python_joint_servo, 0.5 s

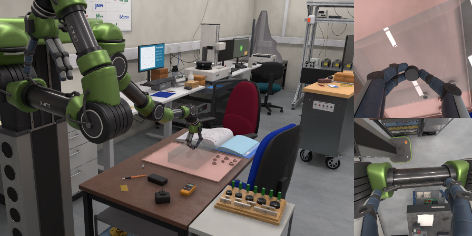R joints 2 78 132 2 111 -1, 252 -227 1431, 0 0 -100, 100 0 0, 126, tips 0 -75 146, 12 74 147, -12 74 147. L joints 84 43 40 17 -49 152, 172 891 824, -3 -4 -100, 45 89 -5, 20, tips 0 19 145, 12 -18 146, -12 -18 146. Torso joints 639. Base. Camera 978 -837 1586, -45 84 -29, 88 48 3
right.servo_j([0.040, 1.355, 2.298, 0.028, 1.933, -0.020])
right.gripper.move(0.126)
right.move_thumb(0.000, -0.075, 0.146)
right.move_index(0.012, 0.074, 0.147)
right.move_middle(-0.012, 0.074, 0.147)
left.servo_j([1.468, 0.746, 0.706, 0.288, -0.853, 2.653])
left.gripper.move(0.020)
left.move_thumb(0.000, 0.019, 0.145)
left.move_index(0.012, -0.018, 0.146)
left.move_middle(-0.012, -0.018, 0.146)
torso.move(0.639)
base.move(0.000, 0.000, 0.000)

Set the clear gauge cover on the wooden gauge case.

right.servo_j([0.044, 1.354, 2.298, 0.030, 1.933, -0.023])
left.servo_j([1.468, 0.725, 0.806, 0.271, -0.927, 2.681])
left.gripper.move(0.005)
left.move_thumb(0.000, -0.006, 0.132)
left.move_index(0.012, 0.003, 0.138)
left.move_middle(-0.012, 0.002, 0.139)
